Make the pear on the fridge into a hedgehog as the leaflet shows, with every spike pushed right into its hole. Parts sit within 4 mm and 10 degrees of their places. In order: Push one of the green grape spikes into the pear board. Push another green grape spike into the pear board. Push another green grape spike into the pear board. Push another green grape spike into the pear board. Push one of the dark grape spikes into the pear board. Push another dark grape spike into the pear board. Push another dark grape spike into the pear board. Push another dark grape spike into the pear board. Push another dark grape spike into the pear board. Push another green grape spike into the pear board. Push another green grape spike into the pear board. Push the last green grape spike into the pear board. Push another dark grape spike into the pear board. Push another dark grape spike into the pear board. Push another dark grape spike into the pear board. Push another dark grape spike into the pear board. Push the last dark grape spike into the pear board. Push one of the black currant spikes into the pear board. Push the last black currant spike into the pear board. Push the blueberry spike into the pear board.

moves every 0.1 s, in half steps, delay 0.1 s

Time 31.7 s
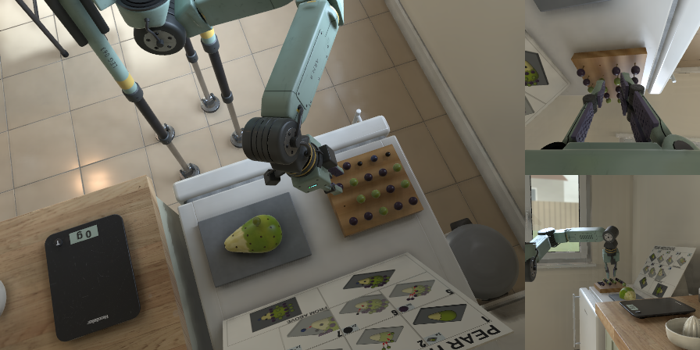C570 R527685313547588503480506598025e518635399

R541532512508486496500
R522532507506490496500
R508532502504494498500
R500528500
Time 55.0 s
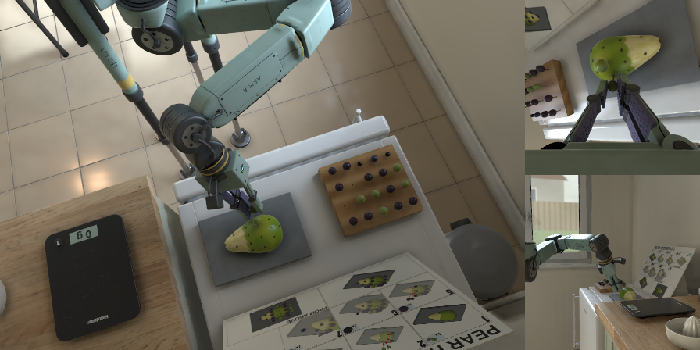C570 R483694303537587468408538496016e520643389

R498496506
R498496504
hold
hold
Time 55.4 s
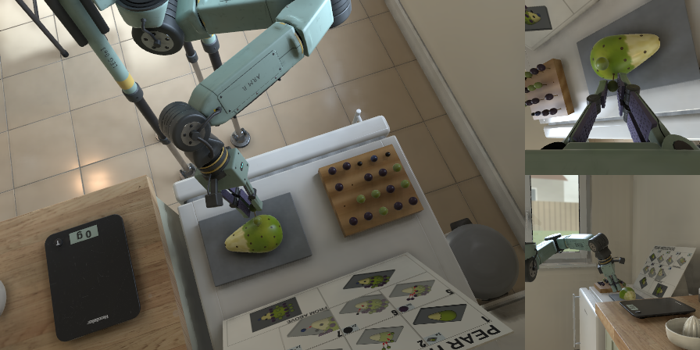C570 R482694303537587468408538496016e520642390

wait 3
R498498502
R498496504
R498496506
R498496506
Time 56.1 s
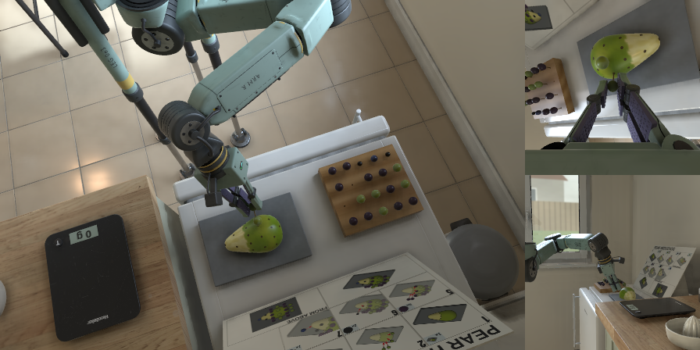C570 R482693304538587468408538496016e520642390

hold
hold
R500500500
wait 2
R500498502
R500498504
R500496504
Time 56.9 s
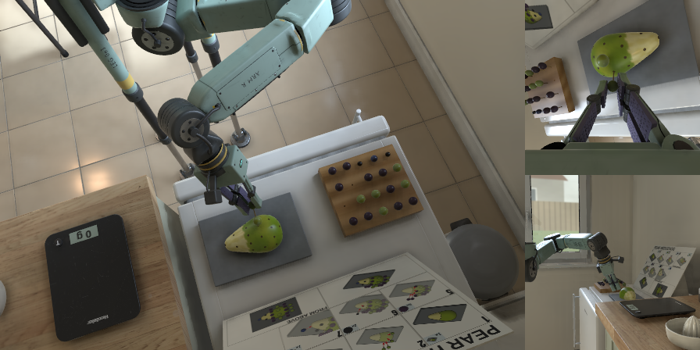C570 R482693305537587468408538496016e520642391

R500496504
hold
hold
hold
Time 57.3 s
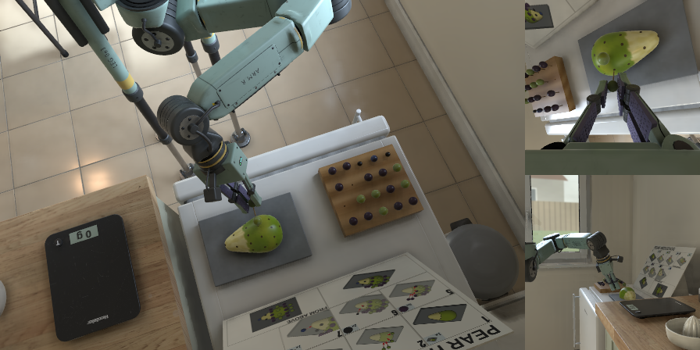C570 R482692305537587468408538496016e520642392

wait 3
R500502498
R500502496
R500502496
R500504494502498500500
R500504494504498500500
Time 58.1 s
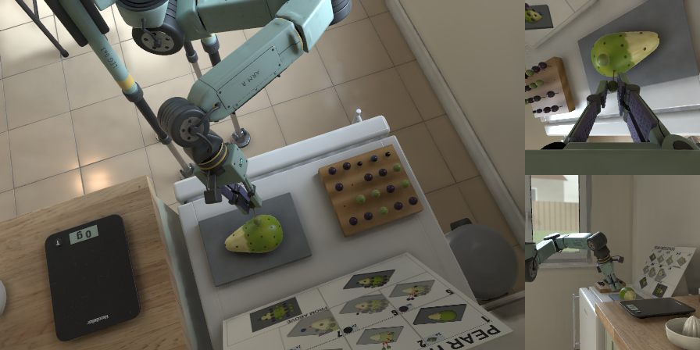C570 R482693305537587468408538496016e520642391

R500504492504500500500
R500504492504500500500
R500504494
R500504494
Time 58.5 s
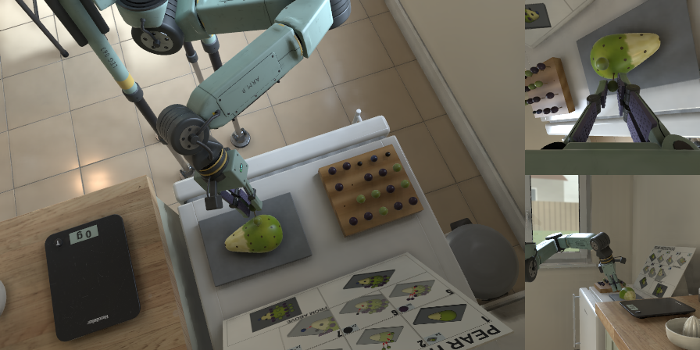C570 R482693303538588471408538496016e520641388

R502506494
R502508492
R502508490
R500506490
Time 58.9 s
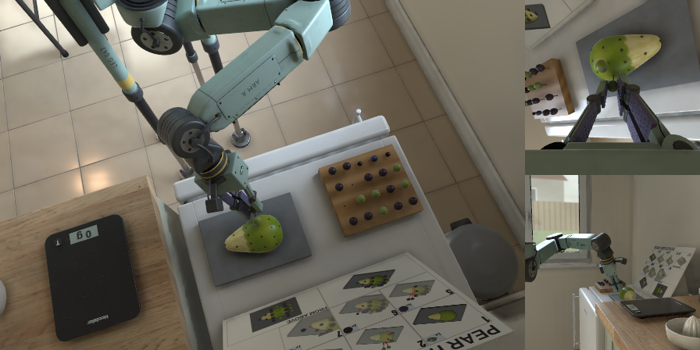C570 R483694302538588471408538496016e520641387

R500504492
R502506492
hold
hold
hold
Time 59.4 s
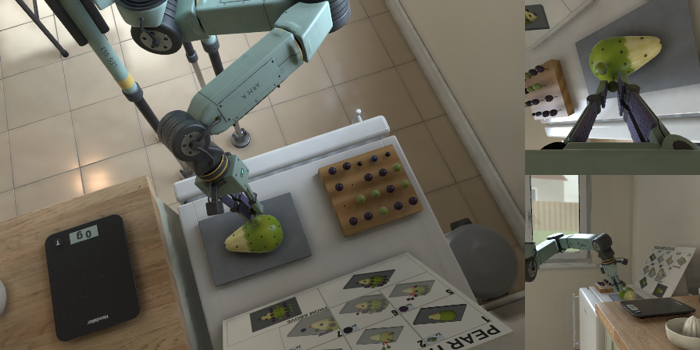C570 R483695301538588472408538496015e519642386

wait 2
R500502496
R500500498e504508502
R500500500
R500500502
hold
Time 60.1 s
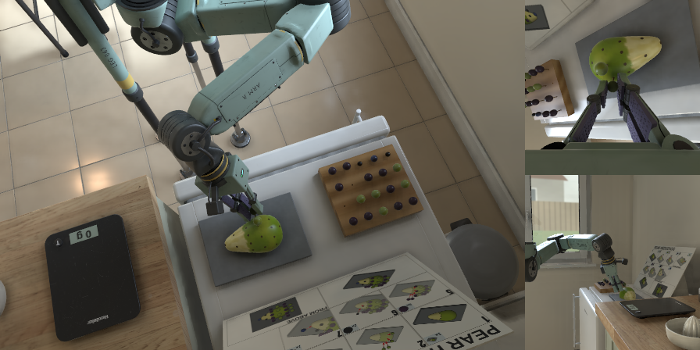C570 R483695301538588472408538496015e520642386

hold
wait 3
R500498502502500500514
R500498502502500500509
hold
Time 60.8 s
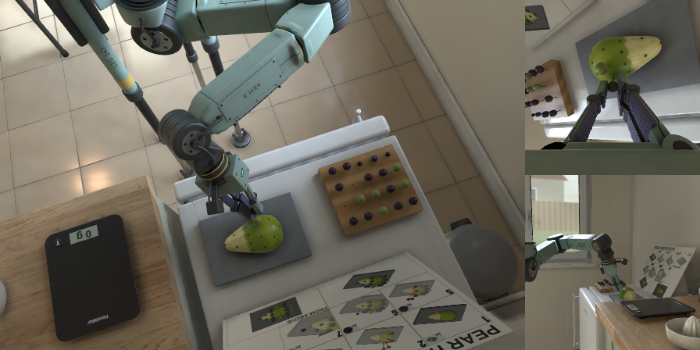C570 R483695302538588471408538497016e520643387

hold
hold
hold
hold
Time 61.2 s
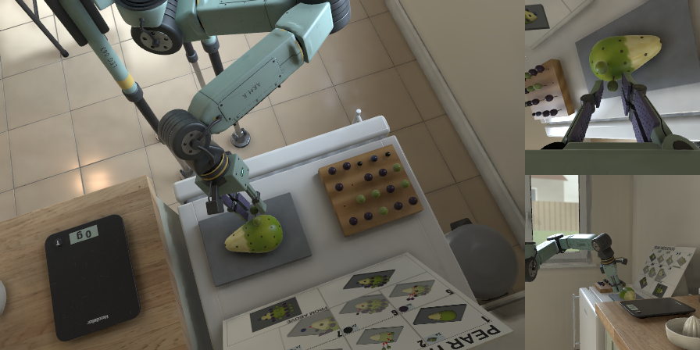C570 R483694302538588472408538497028e520642387

hold
hold
R498498500
R498494500
R496490502
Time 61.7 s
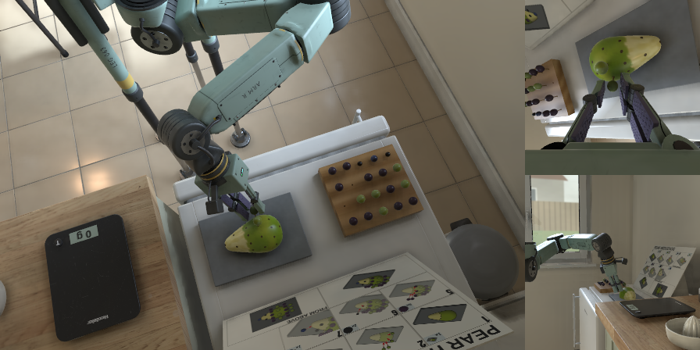C570 R482694302538588472408538497025e520642387

R494488504
R492484506
R492484504
R496488504
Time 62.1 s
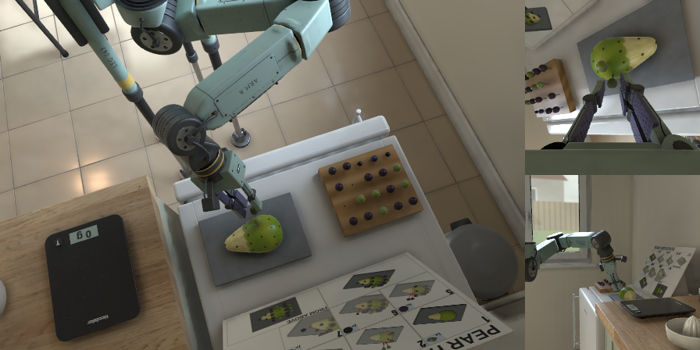C570 R481691303538588472408538497025e519641387

R498492502
hold
hold
hold
R500496502498496502500
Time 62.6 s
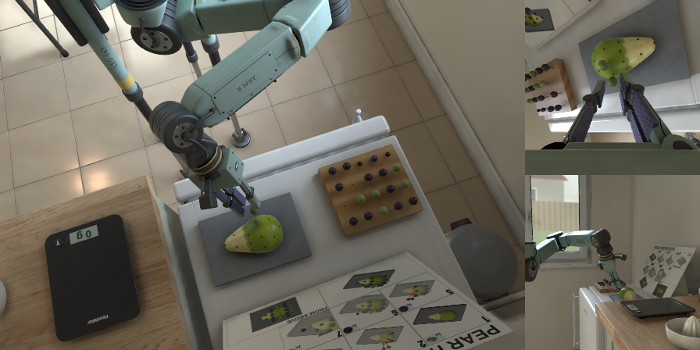C570 R481690303538588472408538497025e519640386

R498490504498492506500
R504484506495484512500
R514482509493476516500
R527484511493472518500
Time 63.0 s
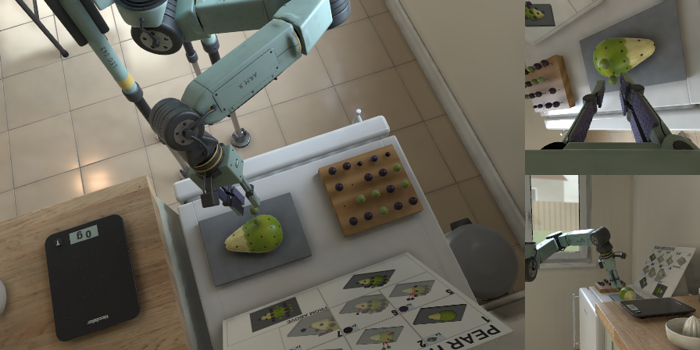C570 R481688304535589472406534490025e519640388

R537486514493472518500
R543488514495472518500
R545488514495470518500
R551490512495468518500
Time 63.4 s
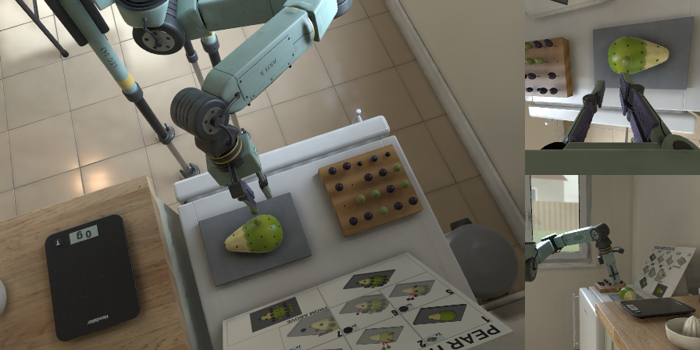C570 R488685307529592475407520469025e521643396

R553492513497470518500
R555494515497470516500
R557496515497468516500
R561498515497468516500
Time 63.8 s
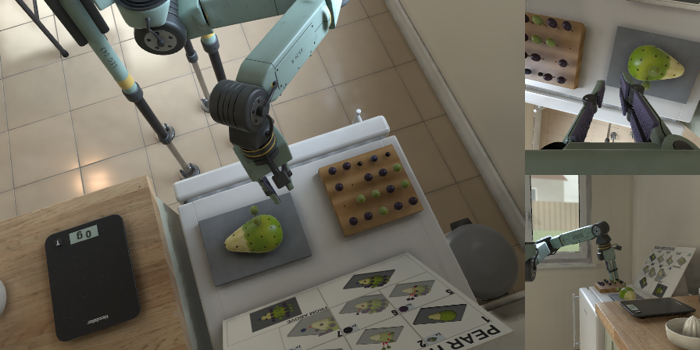C570 R500683310522595478415507447025e522646403

R563498513497468516500e503520522
R565500515499468516500
R565502515499468516500
R565502517499468514500
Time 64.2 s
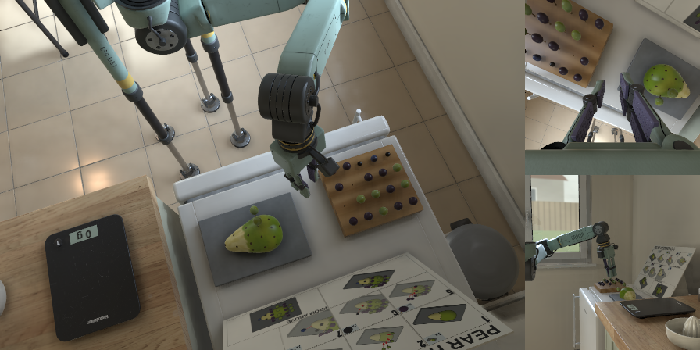C570 R513682313514597481430496429025e522650409

R561500517501468514500
R559504515501468514500
R563508515503468514500
R563508513503468514500e496484504
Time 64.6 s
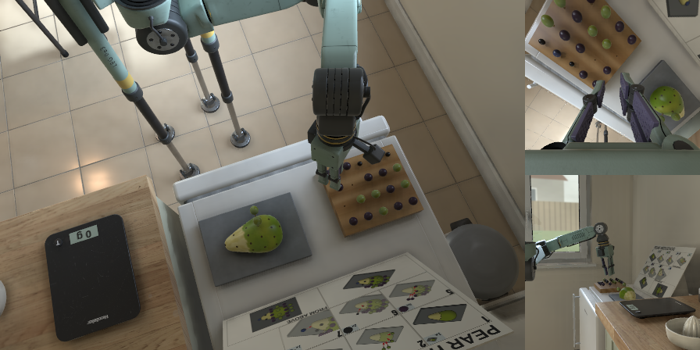C570 R527683316507598484450489414025e522652412

R562506511503468514500e494474504
R563506513503468512500
R561510513503468512500
R559514515505466512500
